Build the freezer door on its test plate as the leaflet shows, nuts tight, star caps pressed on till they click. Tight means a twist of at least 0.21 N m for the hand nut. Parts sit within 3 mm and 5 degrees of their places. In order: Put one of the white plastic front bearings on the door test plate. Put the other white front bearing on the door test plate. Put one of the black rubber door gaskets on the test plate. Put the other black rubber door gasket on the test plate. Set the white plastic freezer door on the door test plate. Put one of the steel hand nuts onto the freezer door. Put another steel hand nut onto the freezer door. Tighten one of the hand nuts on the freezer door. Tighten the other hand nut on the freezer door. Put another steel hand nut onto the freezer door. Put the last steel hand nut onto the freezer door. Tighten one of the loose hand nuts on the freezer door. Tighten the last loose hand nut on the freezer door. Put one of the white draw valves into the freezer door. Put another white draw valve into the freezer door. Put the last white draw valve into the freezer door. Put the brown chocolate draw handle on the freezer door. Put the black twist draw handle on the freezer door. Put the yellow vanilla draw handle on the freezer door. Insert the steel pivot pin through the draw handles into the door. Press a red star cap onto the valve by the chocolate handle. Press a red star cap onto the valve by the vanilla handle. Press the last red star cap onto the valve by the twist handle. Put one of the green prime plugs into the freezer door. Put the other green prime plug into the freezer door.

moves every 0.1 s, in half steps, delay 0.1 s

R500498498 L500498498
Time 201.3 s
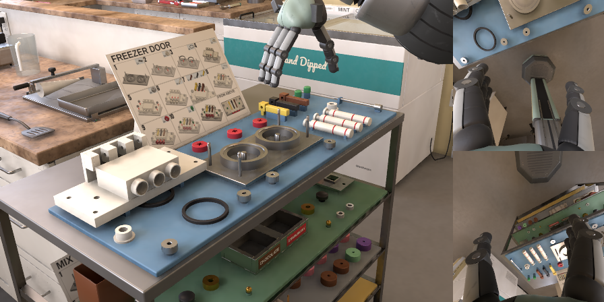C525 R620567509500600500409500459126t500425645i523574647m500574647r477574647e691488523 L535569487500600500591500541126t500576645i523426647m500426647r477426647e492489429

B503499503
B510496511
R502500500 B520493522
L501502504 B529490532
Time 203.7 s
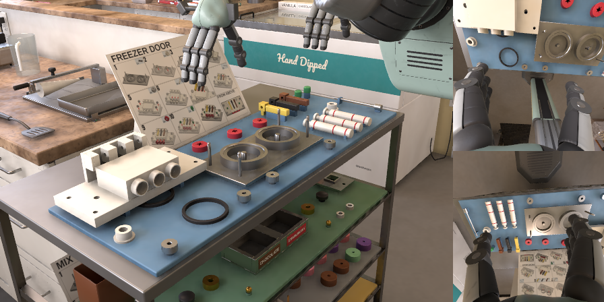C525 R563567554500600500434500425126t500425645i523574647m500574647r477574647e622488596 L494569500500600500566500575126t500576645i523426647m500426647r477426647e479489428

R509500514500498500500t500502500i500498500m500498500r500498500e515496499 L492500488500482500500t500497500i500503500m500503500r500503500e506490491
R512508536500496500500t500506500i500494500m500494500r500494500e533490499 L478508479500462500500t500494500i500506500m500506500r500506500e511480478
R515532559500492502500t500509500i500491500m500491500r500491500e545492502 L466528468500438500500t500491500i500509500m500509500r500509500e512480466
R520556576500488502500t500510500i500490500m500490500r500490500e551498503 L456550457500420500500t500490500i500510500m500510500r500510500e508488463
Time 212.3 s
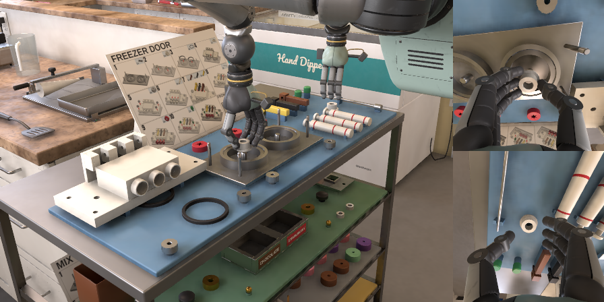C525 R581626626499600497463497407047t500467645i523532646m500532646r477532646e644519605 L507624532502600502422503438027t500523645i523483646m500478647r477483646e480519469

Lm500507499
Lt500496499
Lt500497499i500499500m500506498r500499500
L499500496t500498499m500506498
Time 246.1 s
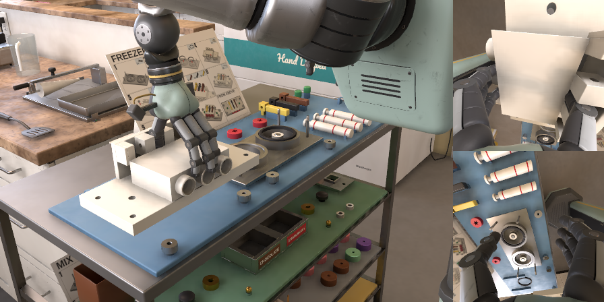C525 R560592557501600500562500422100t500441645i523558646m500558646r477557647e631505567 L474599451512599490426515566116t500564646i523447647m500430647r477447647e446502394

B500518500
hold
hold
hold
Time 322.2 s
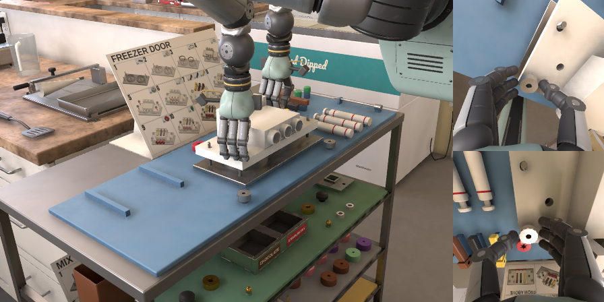C525 R533620580500600500454500411036t500473645i523525646m500526647r477525646e597511594 L503620510500600500510500599035t500527645i523474647m500475646r477475647e475512452

R502498498502384500500 L502498498500382500500
R502498498502384500500 L502498498500382500500e497518497
R502500498500382500500 L502498498500382500500
R502500498500384500500e482474481 L502500498500384500500
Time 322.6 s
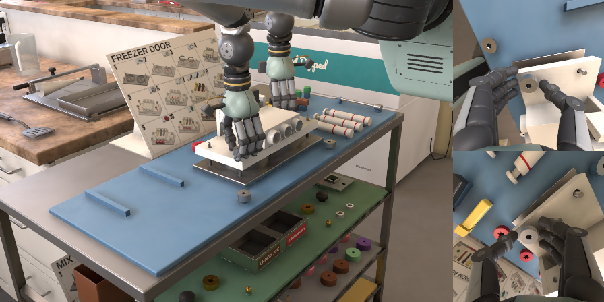C525 R533620580500600500540500409036t500473645i523525646m500526647r477525646e595505591 L504620510500600500429500570035t500527645i523474647m500475646r477475647e474517450

R502498498500384500500e490484490 L500500498500384500500
R502496498500386500500 L502498498500386500500
R502498498500386500500e496504499 L502498498500386500500e501496504
R500498500500388500500e498508502 L502500498500390500500e503488507
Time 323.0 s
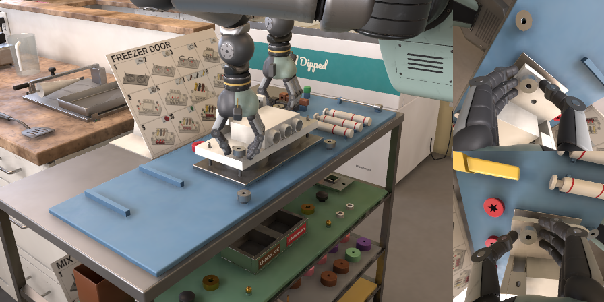C525 R533620580500600500596500472036t500473645i523525646m500526647r477525646e593502590 L503620509500600500400500490035t500527645i523474647m500475646r477475647e473519450

R502500500500388500500e496504499 L502498500500388500500
R502498498500388502500e500506502 L502498500500388500500e500508500
R503498497500388502500 L500498498500386500500e503494507
R502498498502390500500e496504499 L502498498500388500500
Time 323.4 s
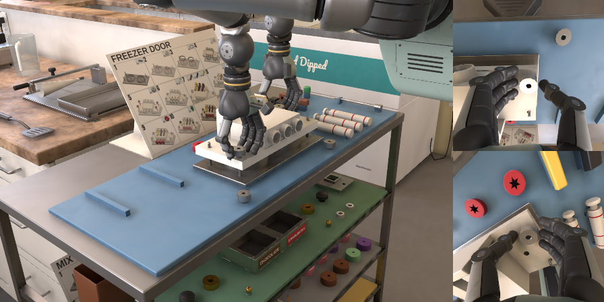C525 R534620580500600499584501554036t500473645i523525646m500526647r477525646e594502590 L503620510500600500442500418035t500527645i523474647m500475646r477475647e473518450

R500498498502388500500 L502498498502388500500
R502502498500388500500e496506499 L503502497500388500500e500506500
R500500498500386500500t500502500i500498500m500497500r500498500 L502502498500388500500t500498500i500502500m500502500r500502500e503490507
R504504499500384500500t500505500i500495500m500495500r500496500 L502502500500384500500t500495500i500505500m500504500r500505500
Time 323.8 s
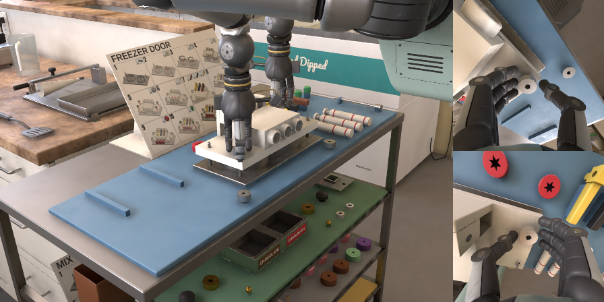C525 R533620580500600500514500599035t500473645i523525646m500525647r477525646e593502589 L503620510500600500524500403035t500527645i523475647m500475646r477475647e473519450

R502500500500398500500m500495500r500496500 L502502498500396500500m500504500e498512500
R500498498500442500500t500505500i500495500m500495500r500496500 L500500498502442500500t500495500i500505500m500504500r500505500
Rt500502500i500496500m500495500r500496500 L502500498502482500500t500495500i500505500m500504500r500504500
R504500499500498500500i500501500m500499500r500501500 L502500498500498500500t500501500m500501500
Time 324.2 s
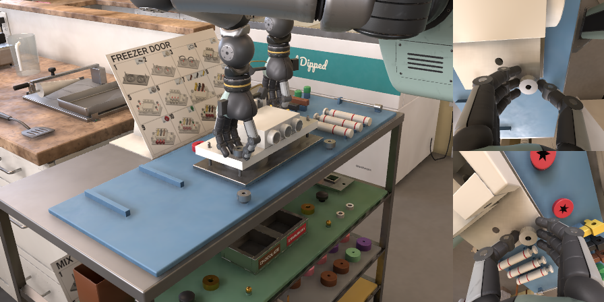C525 R533621580500600500466500594026t500477645i523519646m500521647r477520646e591498587 L503621509500600500566500425026t500522645i523481647m500478647r477481647e473520449

Rt500504499i500500499m500497499r500499500 Lt500498499i500500499r500500499
Rt500506498i500499499m500496498r500499499 Lt500495498i500501499m500503499r500501499
Lt500494498
Rt500507498i500497500m500495499r500498500 Lt500493498m500504499r500502500
Rt500513496i500494499m500491498r500495499 Lt500488496i500505499m500508498r500505499
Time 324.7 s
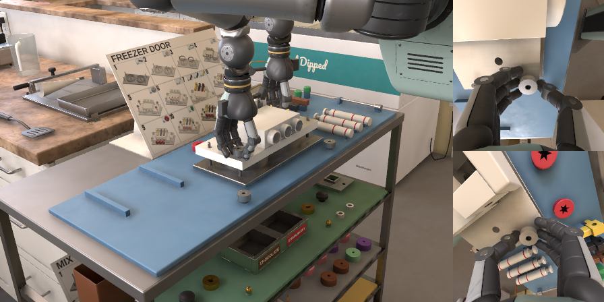C525 R533621580500600500466500594025t500478644i523518646m500521647r477519646e591498587 L503621509500600500566500425025t500521644i523483646m500478646r477483646e473520450

Rt500520492i500491497m500487496r500491497 L502498500500502500500t500481492i500509497m500512496r500509497
R500498500500536500500t500521491i500492497m500485495r500491497e511526517 L502498500500536500500t500479491i500509497m500513496r500509497
R500498500500584500500t500521491i500493498m500483495r500493498e523556534 L500498500500584500500i500507498m500515496r500507498
R501498504500610502500m500481494e524560532 L500496502500610500500m500517495
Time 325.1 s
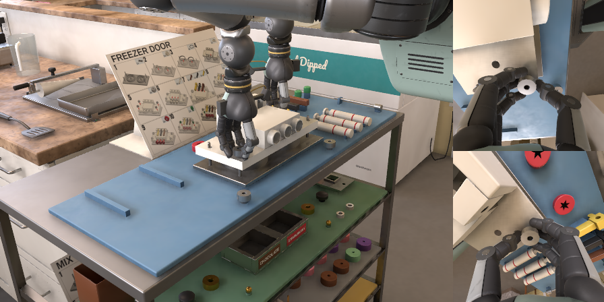C525 R533621579500600500496500600022t500482644i523509643m500523647r477510643e594504590 L504621509500600500540500408022t500518644i523492643m500477647r477492643e473519450

R501498504500616500500m500480494r500497500 L499498504500616500500t500481492m500518495
R503498505500618500500t500519492i500498500 L501498504500618500500i500502500r500502500e504480509
R503500505500620500500m500479494 L503498503500620500500i500501500
R505500503500620500500 L503496505500620502500t500481492i500501500m500519494
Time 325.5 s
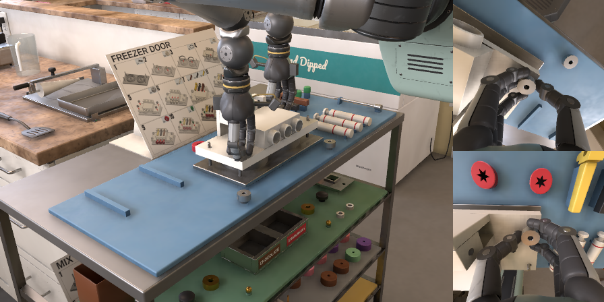C525 R533621579500600500575500566022t500483644i523506643m500523647r477507643e597512594 L503621509500600501455501411022t500517644i523494643m500477647r477494643e474515450

R505498503500620500500 L505496503500620502500e507478514
R506500501500618502500t500520492i500499500m500478493r500499500e503520505 L505498503500618500500
R506500501500618502500 L506498501498620500500
R506500499500616500500 L508496502500620502500
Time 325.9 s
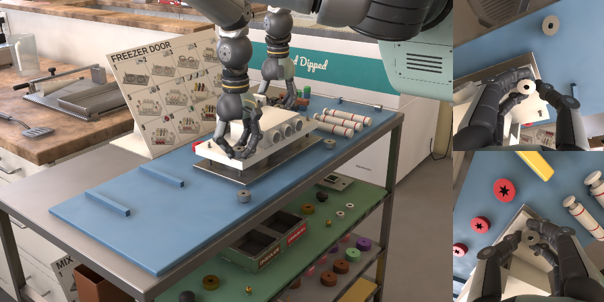C525 R533621580500600501598500482022t500483644i523505643m500523648r477506643e598517596 L503621510500600501402500480022t500517644i523494643m500477647r477495643e475511452

R506500499500618500500e503524505 L508496500500620502500e511478517
R507500497500618502500 L509498498500618502500e512476519
R507500497500618502500e502508500 L509498498500618500500e511478517
R505500495500620502500 L507498497498620500500e511478517
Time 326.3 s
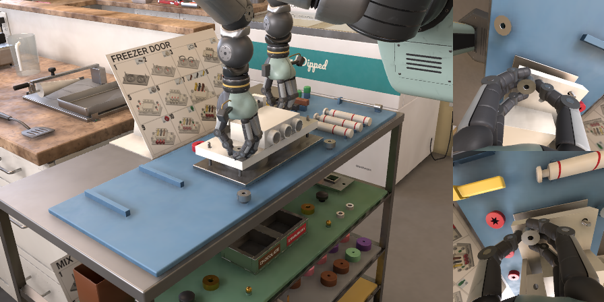C525 R533621581500600500547500412022t500483645i523505643m500523648r477506643e599520597 L503621510500600501423500564022t500517644i523494643m500477647r477495643e477506455

R505500495500616500500e498504500 L505498495500618502500
R503500495500590500500t500520490i500498499m500482494r500498499e495496497 L505498495500594502500t500480491i500502500m500516496r500501500e499508504
R501502494500556500500t500518492i500498500m500482495e493488496 L506500493500558500500r500502500
R499504494500534500500t500517492i500499500r500499500 L502504492500536498500
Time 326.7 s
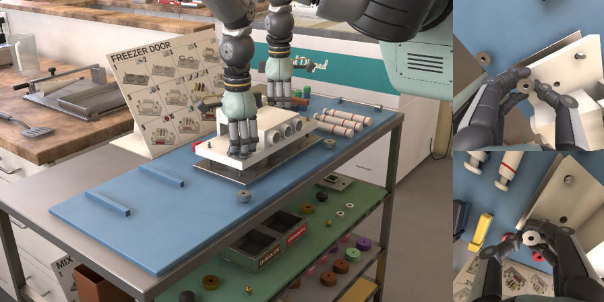C525 R534621581500600500482500402016t500488643i523504642m500522648r477505642e599519596 L503620511500600501480499598017t500512643i523496643m500478647r477495643e478505456

R500506490500528500500t500515493m500481495 L503508488498530500500
R500508490500528500500t500514494 L503510488498530500500t500484493
R500508492500528500500t500514494i500501500m500482494 L503510488498530500500t500485494
R498508491500528500500t500513495i500501501r500501501 L501510488498530500500t500486494
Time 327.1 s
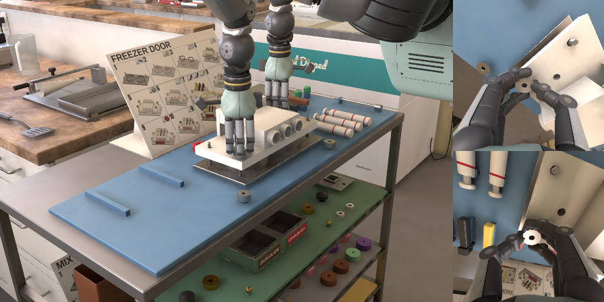C525 R534620581500600500461500408016t500488643i523504643m500522648r477505643e600520597 L504620511500600501502499600016t500511642i523496643m500477648r477497643e478504456

R498506491500530500500 L501510488498530500500t500487494m500518495r500499500e493520496
R496506491500530500500i500501501m500482495 L499510487498530500500t500488495i500499501e491524494
R496506491500528500500t500512495e491498496 L499508487500530500500t500488495m500517495r500499501
R498506491500528500500m500483495r500501500e493488496 L499508487500530500500r500499501
